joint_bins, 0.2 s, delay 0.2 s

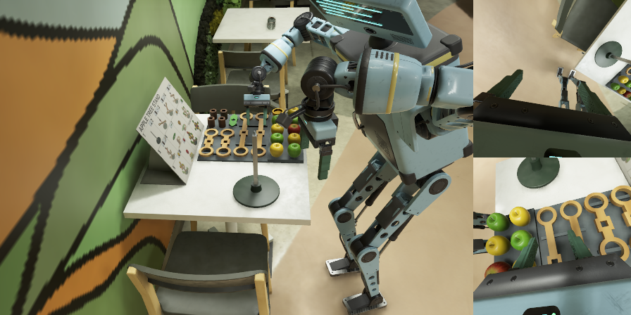R joints 101 84 -108 108 -54 40 -77, 408 -353 834, 20 64 -74, 95 -31 -1, 60. L joints 4 132 33 102 129 -88 31, 435 350 1176, 0 0 -100, 0 -100 0, 110. Torso joints 431. Base. Camera 726 1023 1749, -12 -78 -61, -98 20 -5

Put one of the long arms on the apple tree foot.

121 126 126 121 138 126 112 124 128 128 128 128 128 128 128 255 128 128 128 128
